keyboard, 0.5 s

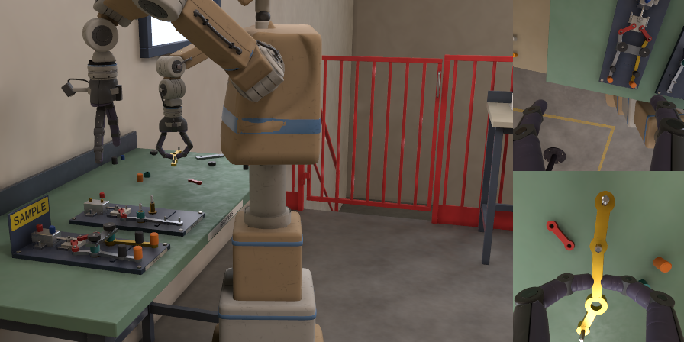R -274 539 2048, -1 100 0, -99 -1 -14, 7, tips 0 -14 130, 0 10 131. L -315 320 1311, 0 100 0, 3 0 100, 126, tips 0 75 146, 0 -74 147. Base. Camera 1472, 0 27 96, 100 0 0

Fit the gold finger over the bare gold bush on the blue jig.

R> d4 r1 s134 q26 x7 L> s1
